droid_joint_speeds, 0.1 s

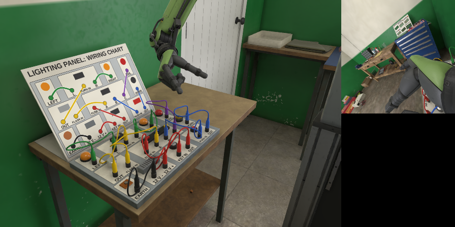R joints -60 68 71 73 109, 158 -409 1071, -6 92 -38, 100 3 -8, 72, tips 15 -12 123, 16 106 124, 6 43 74, -10 40 66. Torso joints 933. Camera 709 -18 1332, -68 -57 -47, -65 76 1

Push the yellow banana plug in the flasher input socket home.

done
